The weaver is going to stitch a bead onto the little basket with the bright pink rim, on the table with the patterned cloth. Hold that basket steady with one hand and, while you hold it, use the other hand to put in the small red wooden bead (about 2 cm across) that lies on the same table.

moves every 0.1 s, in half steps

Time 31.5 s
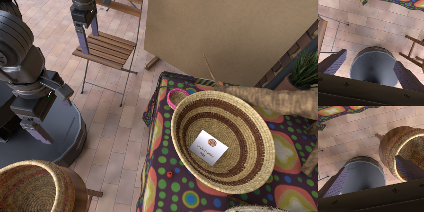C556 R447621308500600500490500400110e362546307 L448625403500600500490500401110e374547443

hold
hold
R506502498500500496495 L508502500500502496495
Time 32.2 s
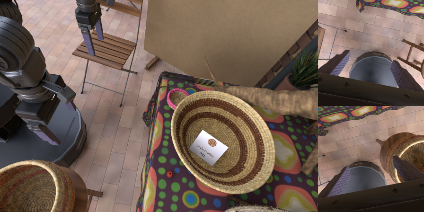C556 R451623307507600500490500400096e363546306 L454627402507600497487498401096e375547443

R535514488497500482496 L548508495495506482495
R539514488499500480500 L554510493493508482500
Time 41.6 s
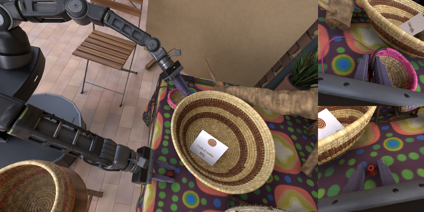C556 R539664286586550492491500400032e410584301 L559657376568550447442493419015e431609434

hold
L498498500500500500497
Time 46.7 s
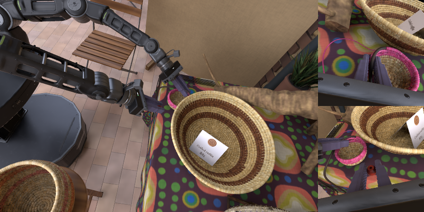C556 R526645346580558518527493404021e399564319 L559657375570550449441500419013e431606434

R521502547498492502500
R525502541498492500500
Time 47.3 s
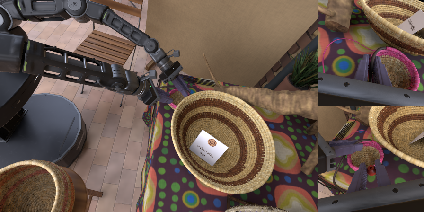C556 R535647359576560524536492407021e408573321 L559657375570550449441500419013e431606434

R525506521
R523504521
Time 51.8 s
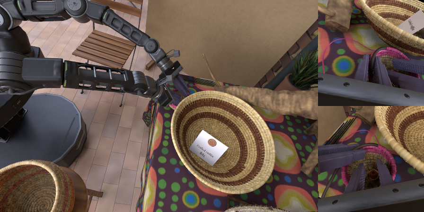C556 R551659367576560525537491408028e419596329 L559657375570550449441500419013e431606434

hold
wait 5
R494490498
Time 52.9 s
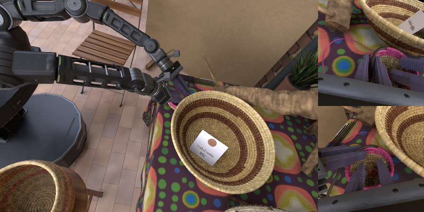C556 R547654366576560525537491408028e417590328 L559657375570550449441500419013e431606434

R475466491
R471464488
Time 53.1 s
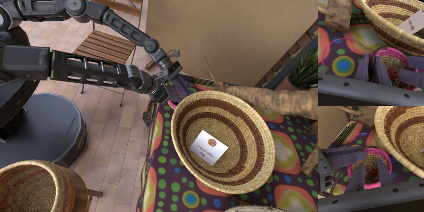C556 R545650365576560525537491408028e415586327 L559657375570550449441500419013e431606434

R467464486
R463466482502502502500
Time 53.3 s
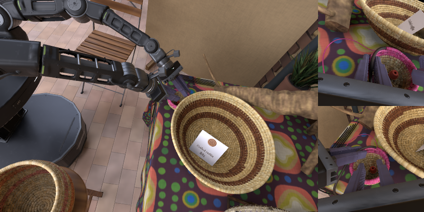C556 R541646363576560525537491407028e412580325 L559657375570550449441500419013e431606434

R459468478
R456470475502502502500
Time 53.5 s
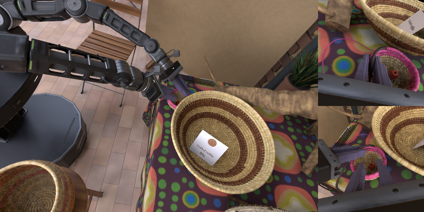C556 R536643360576560524536492407028e408575323 L559657375570550449441500419013e431606434

R456472473502502504500
R456474469502502504500
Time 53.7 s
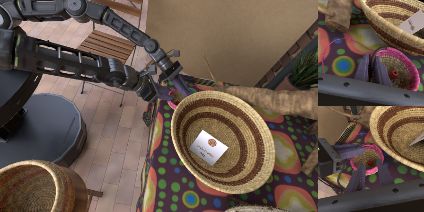C556 R532640357575561524535494407028e405570320 L559657375570550449441500419013e431606434

R458478466502502504500
R458480464502504504500
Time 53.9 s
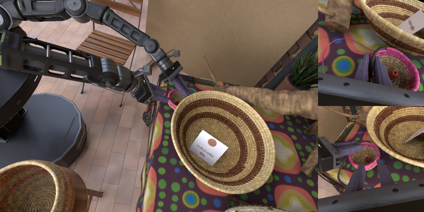C556 R527638353575562524534495406028e401566317 L559657375570550449441500419013e431606434

R460482466502504504500
R462484468502502504500
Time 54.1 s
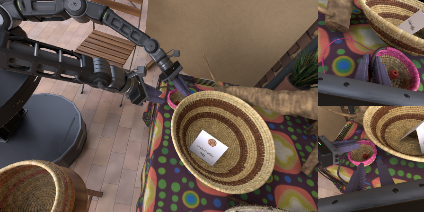C556 R523636350575562523533496406028e397562315 L559657375570550449441500419013e431607434

R464488466502502504500
R466490468502502504500
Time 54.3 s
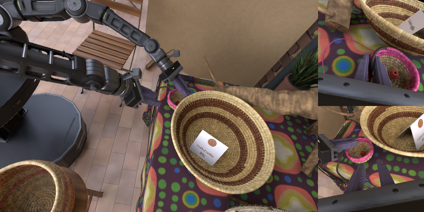C556 R519635346574563523532497405028e393560311 L559657375570550449441500419013e431607434

R470490472502502504500
R474490474
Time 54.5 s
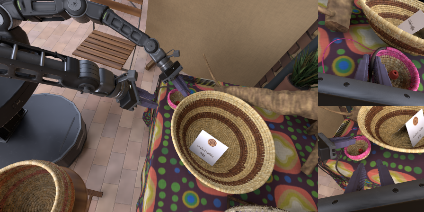C556 R516634343573564523531499405028e390559309 L559657375570550449441500419013e431607434

R477492479502500502500
R481494481
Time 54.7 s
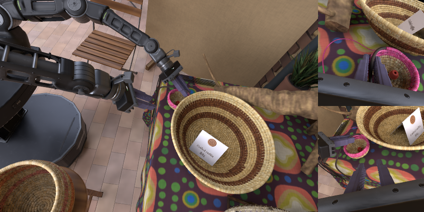C556 R514633341573564524531499405028e388558307 L559657375570550449441500419013e431607434

R485494487
R492496494
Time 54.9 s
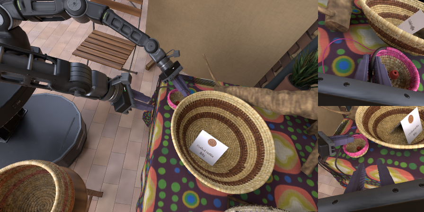C556 R512633339573564524531500405028e386557305 L559657375570550449441500419013e431607434

hold
hold
R498498500
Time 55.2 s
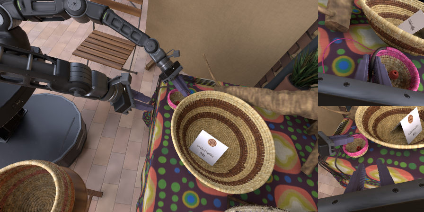C556 R513633339573564524531500405028e386557305 L559657375570550449441500419013e431607434

L498496500500500500519
hold
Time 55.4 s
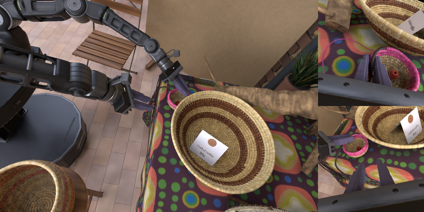C556 R513633339573564524531500405028e386557305 L559657375570550449441500419013e431606434

hold
hold
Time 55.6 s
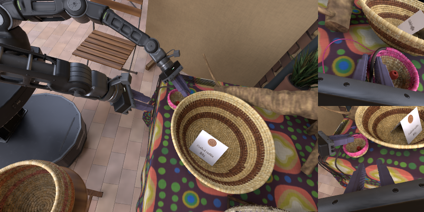C556 R513633339573564524531500405028e386557305 L559657375570550449441500419022e431606434

hold
hold
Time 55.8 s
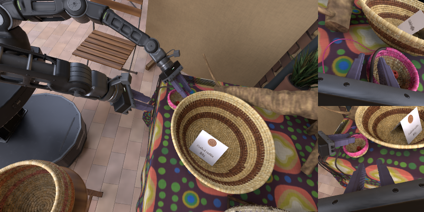C556 R513633339573564524531500405028e386557305 L559657375570550449441500419032e431606434

hold
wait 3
L492494502
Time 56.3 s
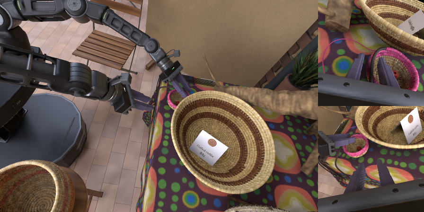C556 R513633339573564524531500405028e386557305 L559657375570550449441500419032e431607434

L488488507
L487480509
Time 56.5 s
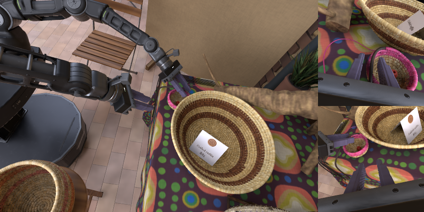C556 R513633339573564524531500405028e386557305 L558656376570550449441500419032e431605435

L483478509
L481476511
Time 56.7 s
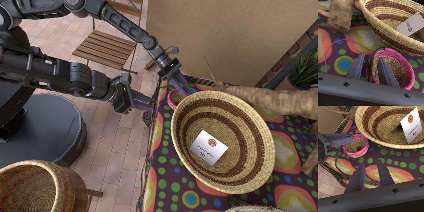C556 R513633339573564524531500405028e386557305 L556653377570550449441500419032e430601438

L479474515
L475470518
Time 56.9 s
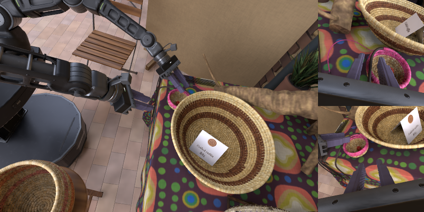C556 R513633339573564524531500405028e386557305 L554651379570550449442500419032e428598440

L473468518
L471470520
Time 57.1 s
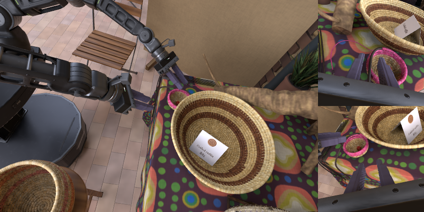C556 R513633339573564524531500405028e386557305 L551648381570550449442500419032e426594443

L469470520
L467470522
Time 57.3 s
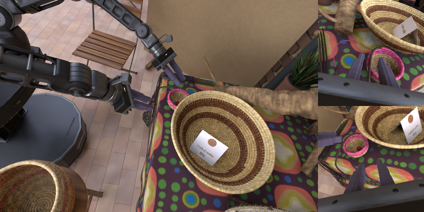C556 R513633339573564524531500405028e386557305 L548644383570550449442500419032e423589447

L465470522
L463472524500500500500
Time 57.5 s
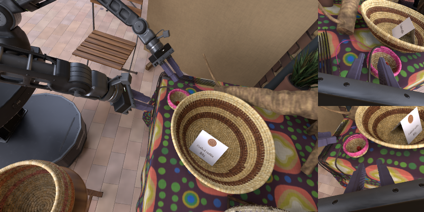C556 R513633339573564524531500405028e386557305 L544641386570550449442500419032e420585450

L463474524
L465474524
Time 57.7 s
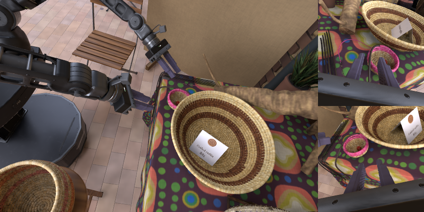C556 R513633339573564524531500405028e386557305 L540639388571550450442500419032e416582453

L465476522
L465478522
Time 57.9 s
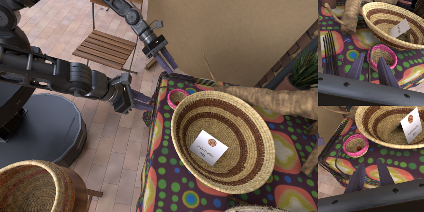C556 R513633339573564524531500405028e386557305 L537636391571550450442500419032e413579456

L467480520
L469484520
